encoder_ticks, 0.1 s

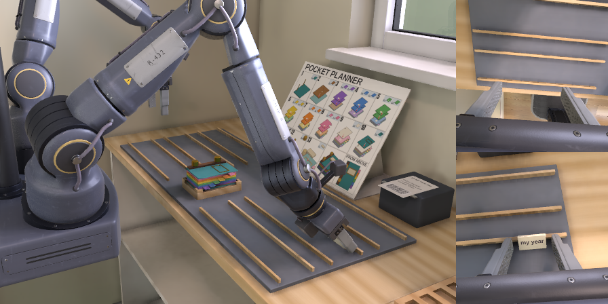R joints -3 51 -43 106 -56 -31 42, 550 -369 25, 65 0 -76, 0 -100 0, 56. L joints -1 18 -8 109 -22 53 7, 413 280 160, -1 0 -100, 1 -100 0, 85. Torso joints 480. Base. Camera -88 -1059 552, 45 82 -35, 88 -48 1
2012,2627,1563,3257,1412,1692,2530,56,2036,2257,1956,3287,1799,2650,2129,85,480,0,0,2048

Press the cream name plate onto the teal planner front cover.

2013,2629,1564,3256,1413,1692,2530,31,2036,2257,1956,3286,1799,2651,2129,85,480,0,0,2048
